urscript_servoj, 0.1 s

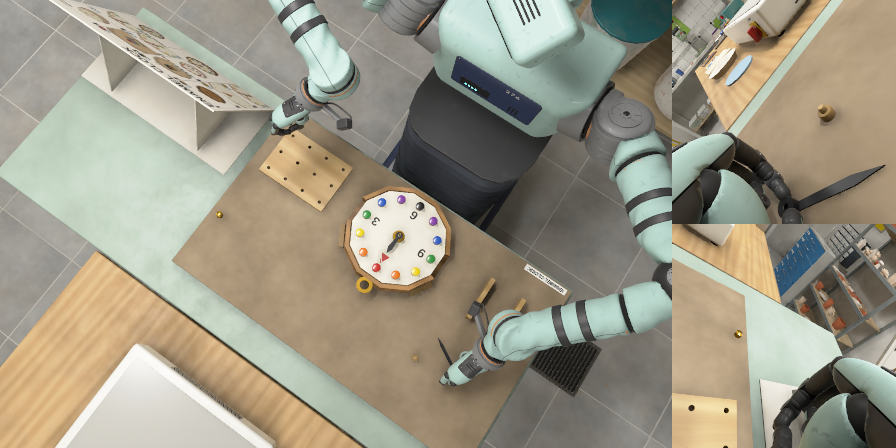R joints 128 95 -108 144 -142 108 -101, 403 -298 144, 0 0 -100, 76 -65 0, 0, tips 12 34 90, 16 41 91, 5 38 53. L joints 108 69 -116 101 -126 37 -124, 595 247 11, -1 0 -100, -99 17 0, 4, tips 14 -26 90, 15 -49 92, 6 -36 58. Torso joints 194. Base. Camera 753 43 1289, -21 -13 -97, -57 82 1
servoj([2.2341, 1.6532, -1.8798, 2.5127, -2.4834, 1.8879, -1.7635]) # right
rq_move(255) # right
set_thumb([0.012, 0.034, 0.090]) # right
set_index([0.016, 0.041, 0.091]) # right
set_middle([0.005, 0.038, 0.053]) # right
servoj([1.8850, 1.2071, -2.0254, 1.7567, -2.1984, 0.6443, -2.1683]) # left
rq_move(243) # left
set_thumb([0.014, -0.026, 0.090]) # left
set_index([0.015, -0.049, 0.092]) # left
set_middle([0.006, -0.036, 0.058]) # left
set_torso([0.194])
set_base([0.000, 0.000, 0.0000])

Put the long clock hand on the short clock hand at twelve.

rq_move(254) # right
set_thumb([0.016, 0.039, 0.087]) # right
set_index([0.018, 0.036, 0.088]) # right
rq_move(255) # left
set_thumb([0.015, -0.031, 0.088]) # left
set_index([0.016, -0.043, 0.089]) # left
set_middle([0.006, -0.036, 0.056]) # left
set_base([0.000, 0.000, -0.0004])
